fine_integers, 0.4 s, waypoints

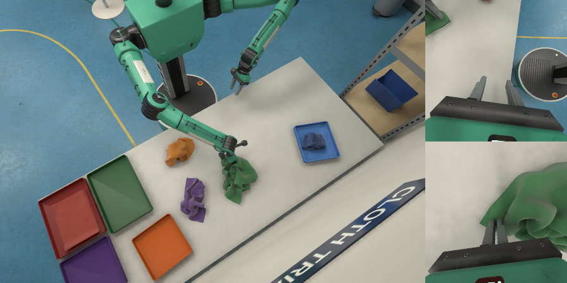R 749 -76 805, 0 0 -100, 100 0 0, 6. L 454 164 892, 15 -47 -87, -99 0 -17, 45. Base. Camera 1023 -315 2015, -31 17 -94, 53 85 -1
74886,-7613,80541,-22202,-22204,-10,599,45377,16438,89165,19656,-20541,6700,4506,0,0,0

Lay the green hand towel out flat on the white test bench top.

74812,-7598,80091,-22202,-22204,-6,800,45377,16448,89158,19656,-20538,6698,4506,-2,5,3
